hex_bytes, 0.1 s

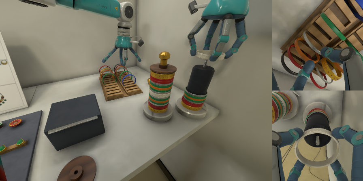R 199 63 297, 0 100 0, 95 0 -31, 63, tips 0 -38 123, 38 0 123, 0 39 123, -39 0 123. L -69 166 543, -9 100 -4, 39 0 -92, 19, tips 0 16 123, 96 0 108, 0 -16 123, -96 0 109. Base. Head 34 31. Camera 1065, 0 52 85, 100 0 0

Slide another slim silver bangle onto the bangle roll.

7F87FB8798008008009E3800800800800800800800800800800800800800800800800800800E8380083C81781A8007E68007C48257DA8007CD800800800800800
